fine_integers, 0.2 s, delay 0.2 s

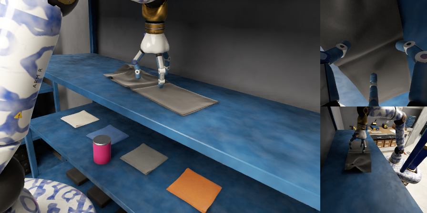R 377 375 1258, 10 17 -98, 95 -30 5, 99, tips 0 -58 147, 50 28 147, -50 29 147. Camera 295 -276 1424, 15 91 -39, 99 -13 10
37663,37491,125833,-24553,-18176,-2812,9945,0,-5809,14702,4982,2849,14664,-4990,2897,14681

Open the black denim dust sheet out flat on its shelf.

37854,37173,125107,-24817,-18791,-1222,9962,0,-5755,14699,4974,2826,14661,-5014,2920,14680
